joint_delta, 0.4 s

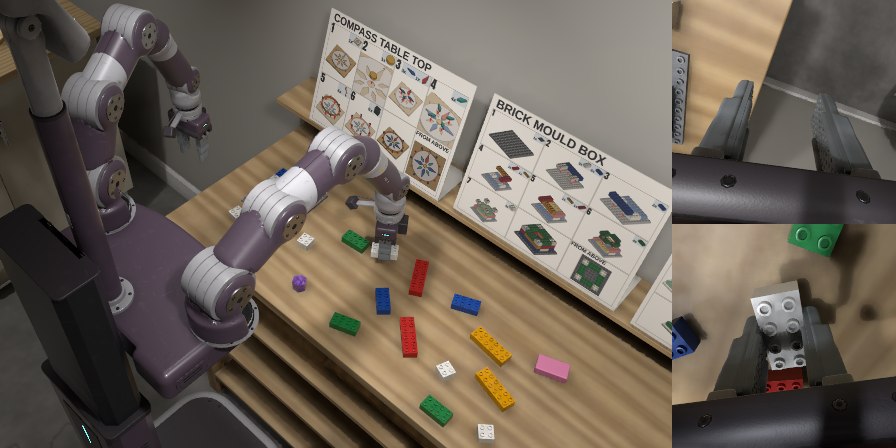R joints 0 61 5 79 -1 34 56, 544 -190 46, 1 -1 -100, 83 56 0, 31. L joints 22 20 35 98 1 27 -11, 394 322 131, 0 -1 -100, -19 98 0, 48. Torso joints 805. Base. Camera -405 -883 1448, 49 44 -75, 69 -73 2

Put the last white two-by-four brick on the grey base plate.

R426479499506502520418469 B500500500
